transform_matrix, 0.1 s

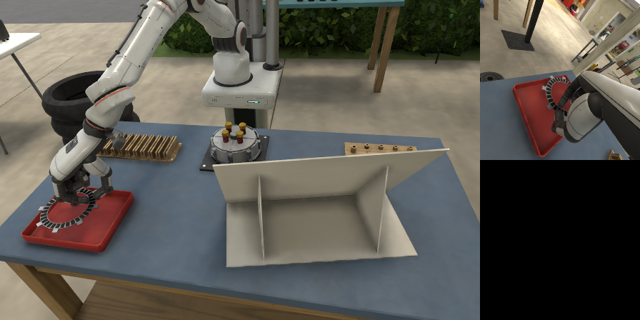R 822 -211 52, -1 0 -100, 58 -82 -1, 1, tips 24 50 155, 26 80 158, 9 64 89, -14 61 80, -31 59 72. Base. Camera 1304 316 636, -75 -19 -64, -19 98 -7
matrix: 0.816 0.578 -0.010 0.822 0.578 -0.816 0.001 -0.211 -0.008 -0.006 -1.000 0.052; gripper: 0.001; thumb: 0.024 0.050 0.155; index: 0.026 0.080 0.158; middle: 0.009 0.064 0.089; ring: -0.014 0.061 0.080; little: -0.031 0.059 0.072
base: 0.000 0.000 0.000

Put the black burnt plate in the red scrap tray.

matrix: 0.815 0.579 -0.009 0.816 0.579 -0.816 0.000 -0.211 -0.007 -0.006 -1.000 0.035; gripper: 0.000; thumb: 0.025 0.061 0.150; index: 0.028 0.068 0.150; ring: -0.014 0.061 0.079; little: -0.031 0.059 0.073
